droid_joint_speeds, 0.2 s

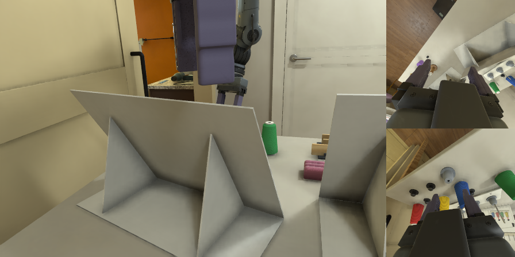R joints -25 88 -73 72 29 28 -118, 83 -663 96, 30 23 -93, -61 79 0, 58. L joints 116 -4 -122 117 -49 9 -153, 319 -26 330, 0 0 -100, 0 -100 0, 94. Torso joints 739. Base. Camera 382 242 355, -18 -93 -31, -98 21 -6

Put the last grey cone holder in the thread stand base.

[0.08, -0.30, 0.06, -0.40, -0.14, 0.17, -0.04, 0.38, 0.00, 0.00, 0.00, 0.00, 0.00, 0.00, 0.00, 0.00, 0.000, 0.000, 0.000, 0.00]
